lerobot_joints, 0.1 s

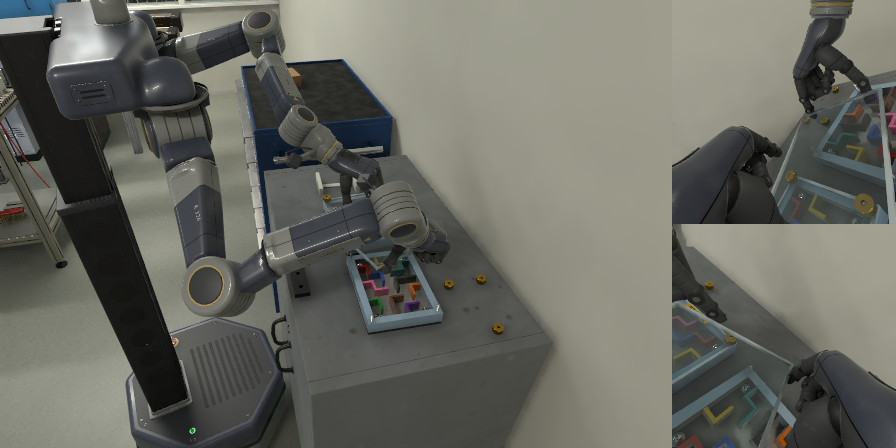R joints 89 58 -59 84 80 -84 -21, 432 -471 79, -4 24 -97, 99 14 0, 63, tips 16 -8 123, 15 96 126, 6 43 74, -10 40 66, -21 39 60. L joints -23 100 -117 75 42 -39 86, 436 -307 100, 22 -25 -94, -62 71 -34, 64, tips 16 7 124, 15 -100 125, 6 -44 74, -10 -41 66, -21 -39 60. Torso joints 601. Base. Camera 17 -979 643, 36 72 -60, 90 -44 0
{"right_j1.pos": 89.1, "right_j2.pos": 58.5, "right_j3.pos": -59.5, "right_j4.pos": 83.6, "right_j5.pos": 80.3, "right_j6.pos": -83.9, "right_j7.pos": -21.3, "right_grip.pos": 65, "right_thumb_x.pos": 16.2, "right_thumb_y.pos": -8.1, "right_thumb_z.pos": 122.6, "right_index_x.pos": 15.0, "right_index_y.pos": 96.1, "right_index_z.pos": 125.8, "right_middle_x.pos": 6.3, "right_middle_y.pos": 43.4, "right_middle_z.pos": 74.1, "right_ring_x.pos": -9.6, "right_ring_y.pos": 40.0, "right_ring_z.pos": 66.4, "right_little_x.pos": -21.2, "right_little_y.pos": 39.0, "right_little_z.pos": 59.6, "left_j1.pos": -23.1, "left_j2.pos": 99.7, "left_j3.pos": -117.3, "left_j4.pos": 75.0, "left_j5.pos": 42.3, "left_j6.pos": -39.1, "left_j7.pos": 86.3, "left_grip.pos": 66, "left_thumb_x.pos": 15.8, "left_thumb_y.pos": 6.6, "left_thumb_z.pos": 124.3, "left_index_x.pos": 15.0, "left_index_y.pos": -100.4, "left_index_z.pos": 125.4, "left_middle_x.pos": 6.2, "left_middle_y.pos": -43.6, "left_middle_z.pos": 74.4, "left_ring_x.pos": -9.5, "left_ring_y.pos": -40.7, "left_ring_z.pos": 66.0, "left_little_x.pos": -21.1, "left_little_y.pos": -39.3, "left_little_z.pos": 59.7, "t1.pos": 600.7, "forward.pos": 0.0, "left.pos": 0.0, "turn_left.pos": 0.0}

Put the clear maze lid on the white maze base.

{"right_j1.pos": 91.0, "right_j2.pos": 58.1, "right_j3.pos": -58.9, "right_j4.pos": 83.5, "right_j5.pos": 79.5, "right_j6.pos": -84.0, "right_j7.pos": -20.7, "right_grip.pos": 64, "right_thumb_x.pos": 18.1, "right_thumb_y.pos": -8.1, "right_thumb_z.pos": 122.7, "right_index_x.pos": 18.9, "right_index_y.pos": 93.3, "right_index_z.pos": 126.7, "right_middle_x.pos": 6.3, "right_middle_y.pos": 43.4, "right_middle_z.pos": 74.2, "right_ring_x.pos": -9.8, "right_ring_y.pos": 40.4, "right_ring_z.pos": 65.5, "right_little_x.pos": -21.0, "right_little_y.pos": 39.0, "right_little_z.pos": 59.7, "left_j1.pos": -25.2, "left_j2.pos": 98.8, "left_j3.pos": -117.3, "left_j4.pos": 70.0, "left_j5.pos": 45.6, "left_j6.pos": -34.3, "left_j7.pos": 80.9, "left_grip.pos": 51, "left_thumb_x.pos": 20.7, "left_thumb_y.pos": -4.8, "left_thumb_z.pos": 126.2, "left_index_x.pos": 15.0, "left_index_y.pos": -100.4, "left_index_z.pos": 125.5, "left_middle_x.pos": 6.2, "left_middle_y.pos": -43.7, "left_middle_z.pos": 74.7, "left_ring_x.pos": -9.5, "left_ring_y.pos": -40.8, "left_ring_z.pos": 66.0, "left_little_x.pos": -21.3, "left_little_y.pos": -39.3, "left_little_z.pos": 59.6, "t1.pos": 600.9, "forward.pos": -0.2, "left.pos": 0.1, "turn_left.pos": 0.0}
